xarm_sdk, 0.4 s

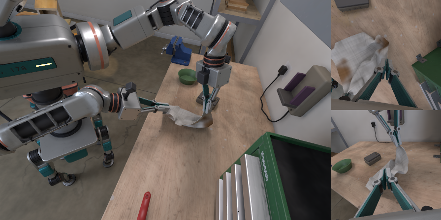R 520 415 1018, 19 92 -34, 98 -20 0, 2. L 610 551 1038, 22 7 -97, 98 2 22, 1. Camera 858 160 1459, -54 41 -73, 51 85 11
right.set_servo_cartesian([520.1, 414.9, 1018.1, -179.7, -70.0, 78.2])
right.set_gripper_position(9)
left.set_servo_cartesian([609.8, 550.7, 1038.0, 167.5, -3.6, 91.7])
left.set_gripper_position(9)

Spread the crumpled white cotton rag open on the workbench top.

right.set_servo_cartesian([471.9, 410.8, 1105.6, -179.5, -74.0, 78.8])
right.set_gripper_position(15)
left.set_servo_cartesian([583.7, 560.0, 1125.9, 173.3, -7.9, 65.8])
left.set_gripper_position(0)
